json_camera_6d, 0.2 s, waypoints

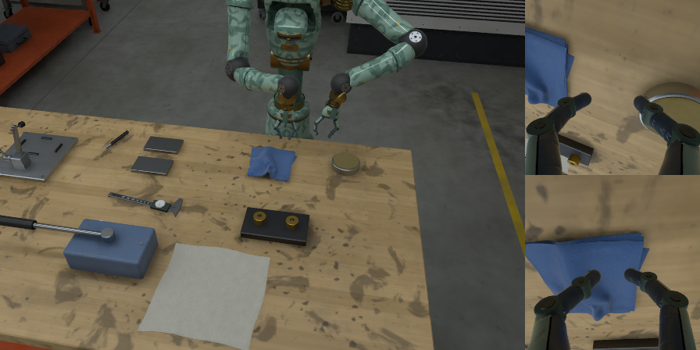R 74 -125 1467, -3 85 53, 99 12 -13, 17, tips 0 -14 97, 0 14 97. L 196 -132 1447, -26 84 48, 97 20 17, 32, tips 0 22 96, 0 -21 97. Camera 1829, 0 -75 -67
{"right": {"position": [0.074, -0.125, 1.467], "rotation": [0.169, -0.517, 0.839, 0.985, 0.117, -0.126], "gripper": 0.017, "thumb": [0.000, -0.014, 0.097], "index": [0.000, 0.014, 0.097]}, "left": {"position": [0.196, -0.132, 1.447], "rotation": [-0.048, -0.505, 0.862, 0.966, 0.198, 0.169], "gripper": 0.032, "thumb": [0.000, 0.022, 0.096], "index": [0.000, -0.021, 0.097]}}

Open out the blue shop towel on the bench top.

{"right": {"position": [0.080, -0.122, 1.466], "rotation": [0.169, -0.516, 0.840, 0.985, 0.117, -0.127], "gripper": 0.018, "thumb": [0.000, -0.014, 0.097], "index": [0.000, 0.014, 0.097]}, "left": {"position": [0.199, -0.134, 1.451], "rotation": [0.040, -0.485, 0.874, 0.960, 0.263, 0.101], "gripper": 0.032, "thumb": [0.000, 0.023, 0.096], "index": [0.000, -0.022, 0.097]}}
